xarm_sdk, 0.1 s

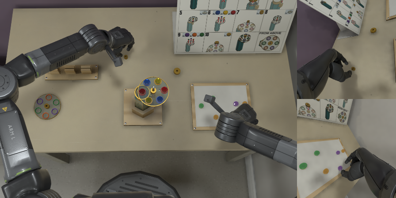R 468 -248 51, -1 -1 -100, 78 -63 0, 14, tips 15 27 124, 15 67 126, 6 44 74, -10 40 66, -21 39 59. L 620 196 53, -1 1 -100, -83 56 2, 12, tips 15 -28 124, 15 -66 125, 6 -43 74, -10 -40 66, -22 -39 59. Base. Camera 139 -16 1091, 30 7 -95, 25 -97 1
right.set_servo_cartesian([467.5, -248.4, 51.4, -179.9, 0.7, 51.0])
right.set_gripper_position(122)
right.move_thumb(15.0, 26.7, 124.4)
right.move_index(15.0, 67.1, 126.0)
right.move_middle(6.2, 43.8, 73.8)
right.move_ring(-10.2, 40.4, 65.9)
right.move_little(-20.9, 39.2, 59.2)
left.set_servo_cartesian([619.8, 196.0, 52.7, 179.1, 0.4, -124.0])
left.set_gripper_position(106)
left.move_thumb(15.0, -27.9, 124.0)
left.move_index(15.0, -66.2, 125.3)
left.move_middle(6.5, -43.4, 74.3)
left.move_ring(-10.0, -40.2, 65.9)
left.move_little(-21.6, -39.1, 59.5)
base.move(0.0, 0.0, 0.0)

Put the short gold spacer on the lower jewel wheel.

right.set_servo_cartesian([468.4, -248.4, 45.4, -180.2, 0.4, 50.9])
right.set_gripper_position(119)
right.move_thumb(15.2, 26.4, 124.4)
right.move_index(14.8, 67.0, 125.9)
right.move_middle(5.8, 43.3, 73.6)
right.move_ring(-10.3, 39.7, 65.6)
right.move_little(-20.7, 39.1, 59.2)
left.set_servo_cartesian([620.8, 196.0, 38.7, 179.7, 0.6, -124.0])
left.set_gripper_position(105)
left.move_thumb(15.2, -27.7, 124.0)
left.move_index(15.6, -66.6, 124.9)
left.move_middle(6.4, -43.4, 75.0)
left.move_ring(-10.0, -40.2, 65.8)
left.move_little(-21.4, -39.3, 60.2)
base.move(0.1, 0.0, 0.0)
